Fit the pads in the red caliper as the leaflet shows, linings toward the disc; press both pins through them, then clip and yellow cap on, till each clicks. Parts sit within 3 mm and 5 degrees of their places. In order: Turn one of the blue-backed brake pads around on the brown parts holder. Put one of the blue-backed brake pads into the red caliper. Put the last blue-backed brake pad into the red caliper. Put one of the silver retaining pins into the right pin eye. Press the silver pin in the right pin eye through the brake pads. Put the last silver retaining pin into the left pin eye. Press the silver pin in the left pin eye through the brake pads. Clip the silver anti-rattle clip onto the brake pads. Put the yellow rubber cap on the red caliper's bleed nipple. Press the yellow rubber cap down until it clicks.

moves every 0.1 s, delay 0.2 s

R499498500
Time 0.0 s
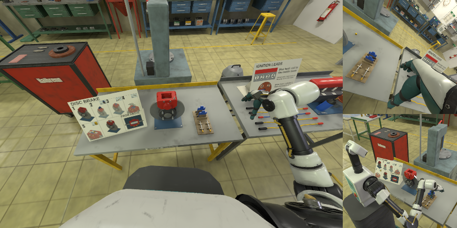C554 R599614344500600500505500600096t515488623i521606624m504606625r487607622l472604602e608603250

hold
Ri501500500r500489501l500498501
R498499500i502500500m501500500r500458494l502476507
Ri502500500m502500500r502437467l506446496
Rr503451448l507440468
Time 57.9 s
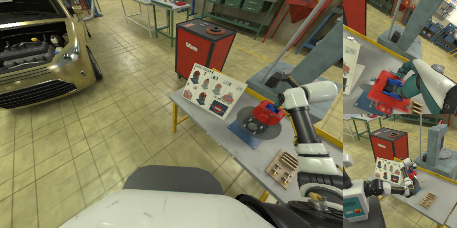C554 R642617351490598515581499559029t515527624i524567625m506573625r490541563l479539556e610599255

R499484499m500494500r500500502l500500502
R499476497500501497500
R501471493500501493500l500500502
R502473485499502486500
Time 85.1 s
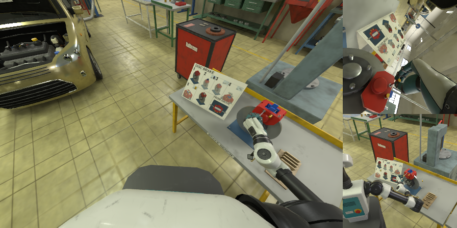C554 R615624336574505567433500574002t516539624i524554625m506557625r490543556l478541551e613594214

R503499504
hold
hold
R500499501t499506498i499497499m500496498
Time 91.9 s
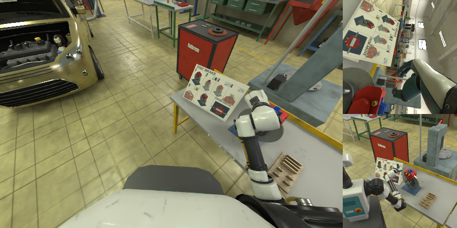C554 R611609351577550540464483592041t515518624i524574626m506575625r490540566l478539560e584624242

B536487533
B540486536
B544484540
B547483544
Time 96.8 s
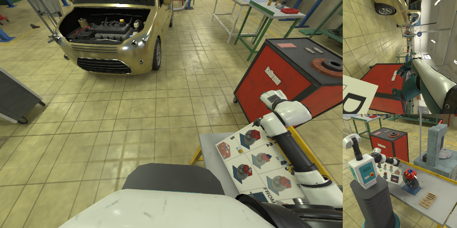C555 R632618346559577523477489597041t515518624i524574626m506575625r490540566l478539560e616593234

R542531474486508519500
R539532470488507518500
R537532467490507518500
R535532464494506517500
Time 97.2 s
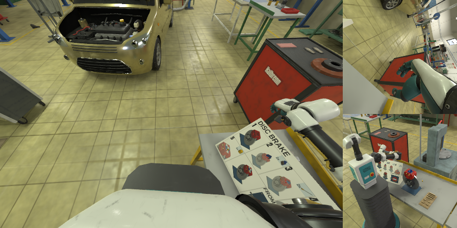C555 R649631337537593499490505599041t515518624i524574626m506575625r490540566l478539560e623579234

R533530462497506516500
R532529460500507514500
R532530458502508513500
R531528457505509509500
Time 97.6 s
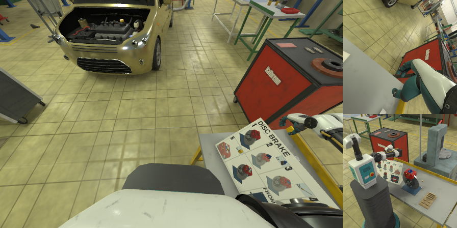C555 R663645322514598490496511599041t515518624i524574626m506575625r490540566l478539560e625572233

R530527457506510507500
R527522460506510503500
R521519467505509501500
R514514476503506500500
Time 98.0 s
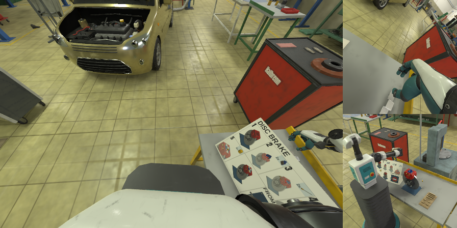C555 R677657305500600495509504600041t515518624i524574626m506575625r490540566l478539560e625573231

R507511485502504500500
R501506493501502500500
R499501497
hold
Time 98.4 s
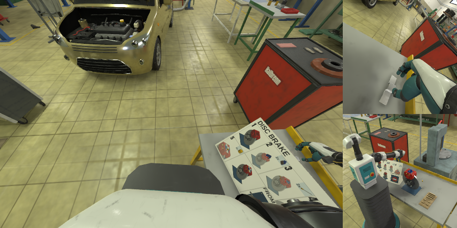C555 R682664297500600500517500599041t515518624i524574626m506575625r490540566l478539560e624576231

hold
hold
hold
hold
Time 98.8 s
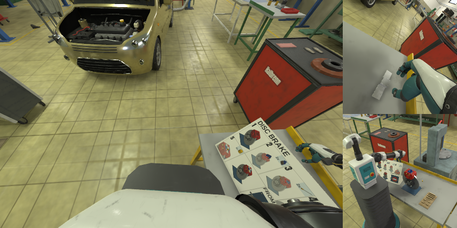C555 R683664296500600500517500599041t515518624i524574626m506575625r490540566l478539560e624577231

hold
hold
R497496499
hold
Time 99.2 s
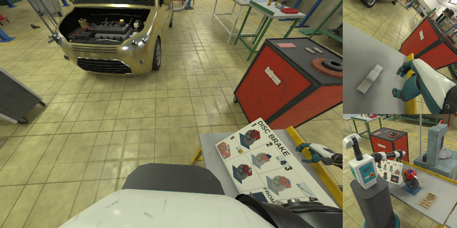C555 R683664296500600500517500599041t515518624i524574626m506575625r490540566l478539560e624577231

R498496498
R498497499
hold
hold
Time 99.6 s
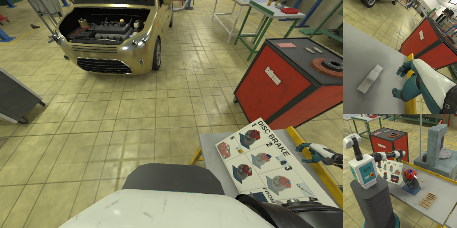C555 R682664296500600500517500599041t515518624i524574626m506575625r490540566l478539560e624576230

R498496499
R498491499e499497501
R498486500e498494501
R498485500e497494501
R497492499e496500501
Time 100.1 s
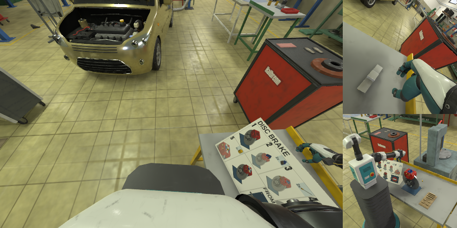C555 R683663296500600500517500599041t515518624i524574626m506575625r490540566l478539560e624574230

hold
hold
hold
hold
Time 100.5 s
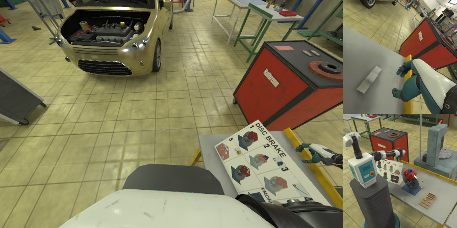C554 R683664297500600500517500599041t515518624i524574626m506575625r490540566l478539560e624577231

R497497499
R492497500500501502500
R485498501500501504500
R477498501501501507500
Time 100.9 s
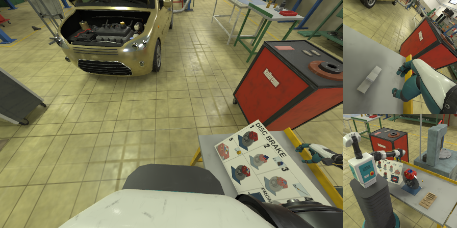C554 R682664297499600500517500599041t515518624i524574626m506575625r490540566l478539560e624576231

R473499500502501509500
R470502500502502509500
R472505500502502509500
R476506500502502507500
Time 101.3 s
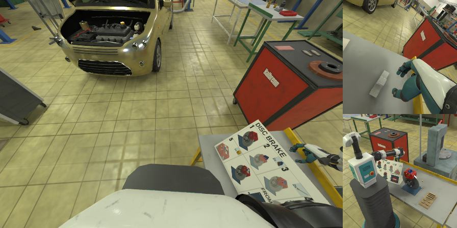C554 R672665298488599502519500598041t515518624i524574626m506575625r490540566l478539560e625571229

R483504500501501505500
R490501500500500503500
hold
hold
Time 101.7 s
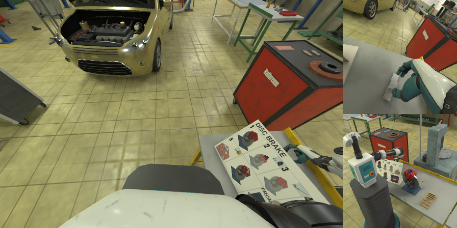C554 R665668298480598504521500598041t515518624i524574626m506575625r490540566l478539560e625571228

hold
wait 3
R499505499
R499512499501500500500
R498516499
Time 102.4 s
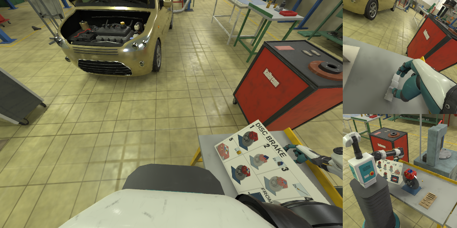C554 R665668298480598504520500598041t515518624i524574626m506575625r490540566l478539560e625573228

R498515500
R498514500
R498512500
R498507500
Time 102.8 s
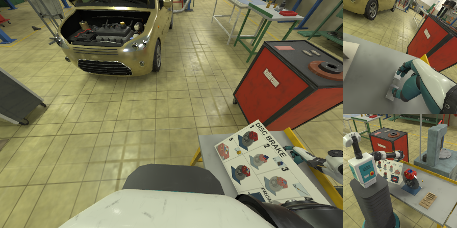C554 R664675298479598505521499598041t515518624i524574626m506575625r490540566l478539560e621583228

hold
hold
Rt500504501i500494500m500496501
R499499500
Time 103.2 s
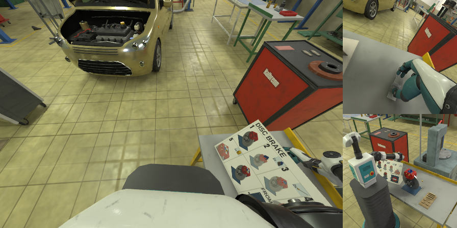C554 R665678298480598505520499598041t515518624i524574626m506574625r490540566l478539560e620586229

Rt500505500i500494499m500495500
Rt500505500i500493500m500494500
Rt500505500m500494500
Rt500504500i500495500m500495500
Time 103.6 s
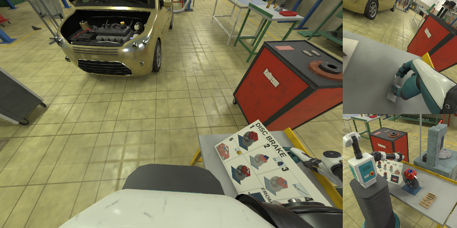C554 R665678298480598505520499598028t515524625i524565626m507569625r490540566l478539560e620586229

Rt499500500i500494500m500494500
Ri500494500m499494500
R498498499i500499500m499494500
R498491499m500494499
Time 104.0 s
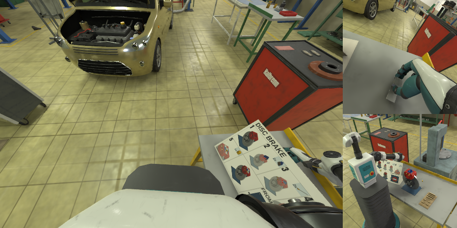C554 R665678298480598505520499598024t515524625i524560626m507564626r490540566l478539560e620586229

R498482499m500494499
R499476500m500495500
R498477500t501510498i499495499m500498499r500500499l500500499
R498484500t502518495i499492497m500496497r500500497l501500497
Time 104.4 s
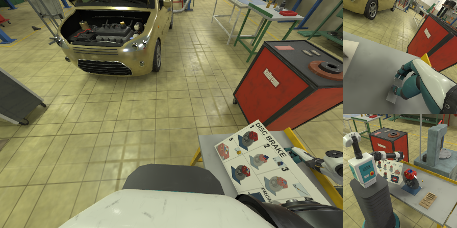C554 R665673298480598505521499598022t515523625i524561626m506559626r490540566l478539560e622579227

Rt502523494i498490497m499493496
Rt502521494i498490496m499491496r500500497l501501497
Rr500500497l501500497
Rt502519495i498489496r500500497l500500498
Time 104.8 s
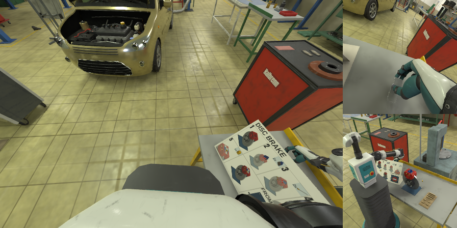C554 R665670298480598505521499598019t515526624i524560626m506560625r490540563l479539557e624575227

Rr500500497l500500498 B497500499
B489499496
Rr500501497l500501498 B477498493
B464497489
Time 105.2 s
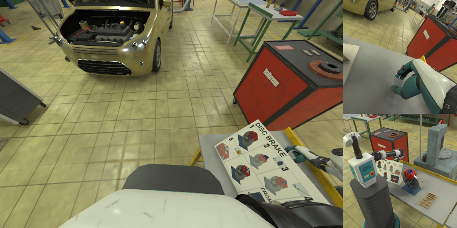C555 R665670297480598504521500598019t515526624i523560625m506560625r490540560l479540554e624575226

B453496485
Rr500501499l500501498 B446495482
B441495481
B437496480
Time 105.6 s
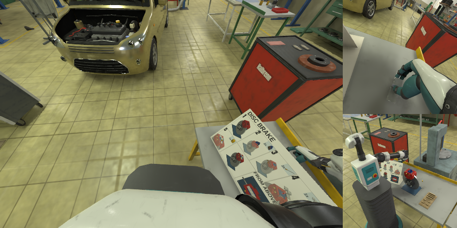C554 R665670297480598505520499598019t515526624i523560625m506560625r490541557l478541552e624574227

Rr499501499 B436496480
B440495481
B443495481
B451496484
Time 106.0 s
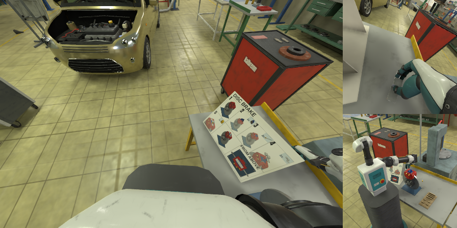C554 R665669298480598505521499598019t515526624i523560625m506560625r490542556l478541551e624575232

B461497487
B472498491
B485499495
B493499498
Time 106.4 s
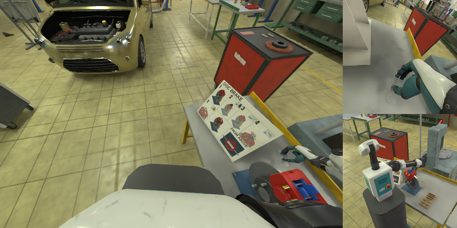C554 R664669299480598505521499598019t515526624i523560625m506560625r490542556l478541551e624575230

B492498497
B485496495
B475494492
B466492489
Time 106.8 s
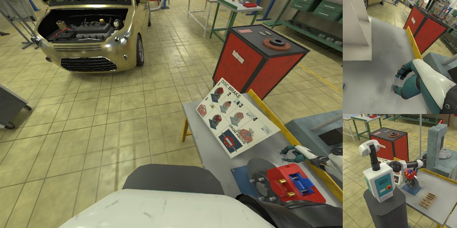C555 R665670297480598504521500598019t515526624i523560625m506560625r490542556l478541551e625575225

Rt501520494r500501499 B459490487
R498496497 B453489485
B450489483
B448488482
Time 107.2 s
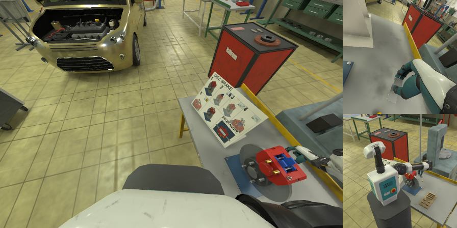C554 R665670297480598505521500598019t514526624i523560625m506560625r490543556l478541551e624574227

B447488482
B447488482
B450488483
B454489485
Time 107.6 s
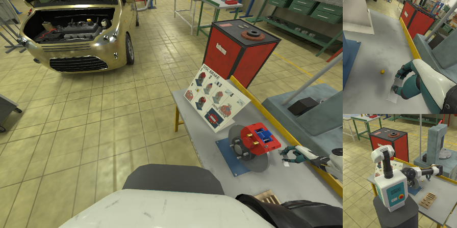C554 R664670298480598505521499598019t514526624i523560625m506560625r490543556l478541551e624574227

B460491487
B467493489
B477494492
B485496495
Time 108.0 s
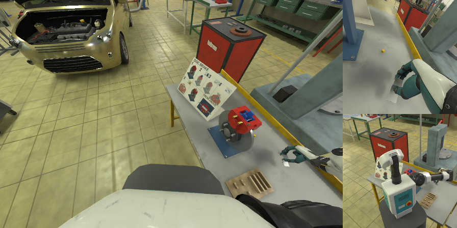C554 R664670299480598505521499598019t514526624i523560625m506560625r490543556l478541551e624574229

hold
hold
hold
hold
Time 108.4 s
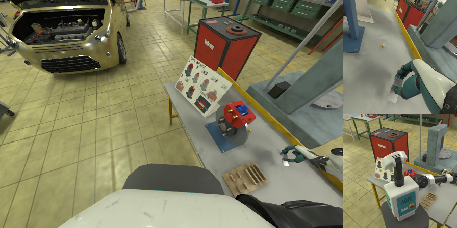C554 R664670298480598505521499598019t514526624i523560625m506560625r490543556l478541551e624575228

hold
hold
hold
hold
